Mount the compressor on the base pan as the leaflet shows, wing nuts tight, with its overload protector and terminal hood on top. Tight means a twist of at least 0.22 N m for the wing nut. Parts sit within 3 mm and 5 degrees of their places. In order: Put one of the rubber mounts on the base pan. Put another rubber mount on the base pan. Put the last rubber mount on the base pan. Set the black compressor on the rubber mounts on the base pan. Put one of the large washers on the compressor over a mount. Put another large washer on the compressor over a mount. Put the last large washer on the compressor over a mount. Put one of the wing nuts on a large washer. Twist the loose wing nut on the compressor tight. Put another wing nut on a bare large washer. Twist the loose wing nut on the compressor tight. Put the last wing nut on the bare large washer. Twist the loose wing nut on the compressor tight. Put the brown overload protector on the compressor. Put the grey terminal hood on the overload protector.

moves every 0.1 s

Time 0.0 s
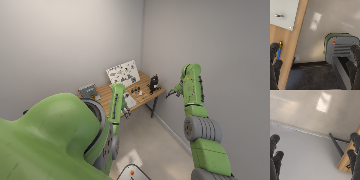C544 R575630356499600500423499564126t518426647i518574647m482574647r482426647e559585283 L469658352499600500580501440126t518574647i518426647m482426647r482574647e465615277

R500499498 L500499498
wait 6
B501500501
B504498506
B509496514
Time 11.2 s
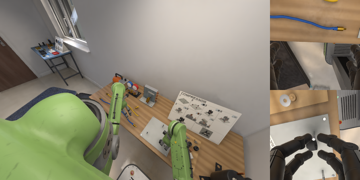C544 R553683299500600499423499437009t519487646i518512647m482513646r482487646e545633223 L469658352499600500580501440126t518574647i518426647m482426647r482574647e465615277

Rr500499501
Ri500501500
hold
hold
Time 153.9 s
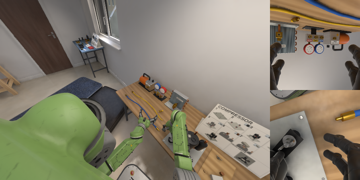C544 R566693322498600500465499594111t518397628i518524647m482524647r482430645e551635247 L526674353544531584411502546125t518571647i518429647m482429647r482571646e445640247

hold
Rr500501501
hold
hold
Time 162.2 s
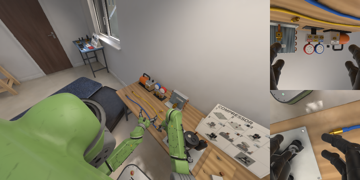C544 R555685319498600501462499592070t518434646i518520647m482520647r482443646e547636242 L526674353544531584411502546125t518571647i518429647m482429647r482571646e444640247

R514496450500487500500t500516500r500513500
R521498445499484500500t500517500r500513500
R528499445499481500500t500516500i500499500r500513500
R533500448499480499500t500513500r500512500
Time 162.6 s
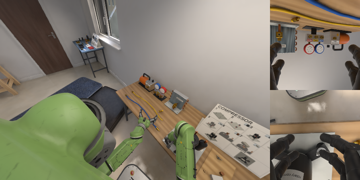C544 R564683295498600501440498580044t518457646i518517647m482517646r482461646e547640223 L526674353545531584411502546125t518571647i518429647m482429647r482571646e444640248

R538502452499479499500t500512500r500512500
R543504456499478499500t500512500r500512500
R546503462499478499500t500512500r500512500
R550503468499478499500t500512500r500512500
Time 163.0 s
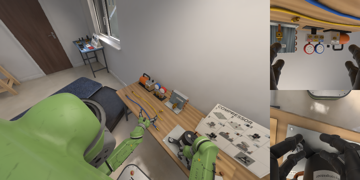C544 R582684277498600501418498557028t518472647i518517646m482517646r482475646e545639211 L526673354544531584411502546125t518571647i518429647m482429647r482571646e445640248

R552503473499478499500t500511500r500505500
R555504477499477499500t500505500r500505500
R556506482499478499500t500501500i500499500m500498500r500502500
R557506488499478499500t500504499i500493498m500493498r500508498
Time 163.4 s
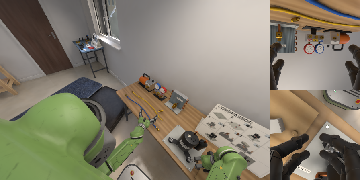C544 R605686267498600500404498527019t518481647i518516646m482516646r482482646e551637215 L526673354544531584411502546125t518571647i518429647m482429647r482571646e444640248

R558506494499479499500t500502500i500501500m500501500r500502500
R558505499500480498500t500504499i500496499m500497499r500504499
R556505504500481498500t500500501i500503501m500504501r500498501
R554506507500482498500
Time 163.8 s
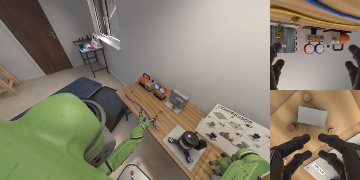C544 R627688266498600499400498501013t518484646i518514646m482514646r482486646e566634223 L526673353544531584411502546125t518571647i518429647m482429647r482571646e444640248

R549506510500484499500i500503501e539482519 Le500501500
R544506513501487499500
R533506512501491498500
R522506510501495498500
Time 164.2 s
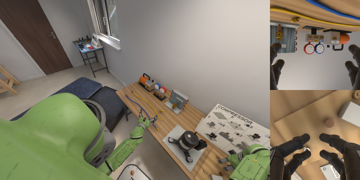C544 R648692272498600499402498478016t518484647i518516647m482517646r482484646e582627231 L526673353544531584411502546125t518571647i518429647m482429647r482571646e444641247

R510503506
hold
hold
hold
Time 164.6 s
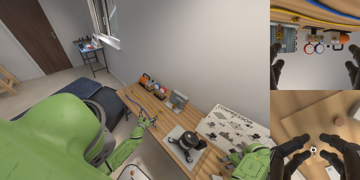C544 R651693273499600499403499477016t518484647i518516647m482517646r482484646e584626233 L526673353544531584411502546125t518571647i518429647m482429647r482571646e444641247

hold
R500500500500499500500
R501500500500497500500
R502499501500493500500
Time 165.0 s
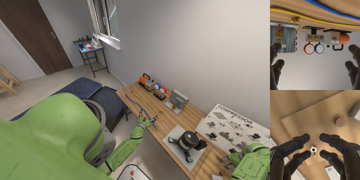C544 R651693274499600499403499475016t518484647i518516647m482517646r482484646e584626233 L526673353544531584411502546125t518571647i518429647m482429647r482571646e444641247

R504499501500489500500
R505500501500488500500
R504505500500490500500
R502512500500494499500
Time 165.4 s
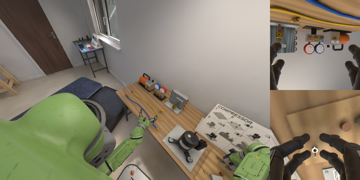C544 R653694274499600499409498459016t518484647i518516647m482517646r482484646e587624234 L526673353544531584411502546125t518571647i518429647m482429647r482571646e444641247

R501515499500497499500
R499513500
R499508500
hold
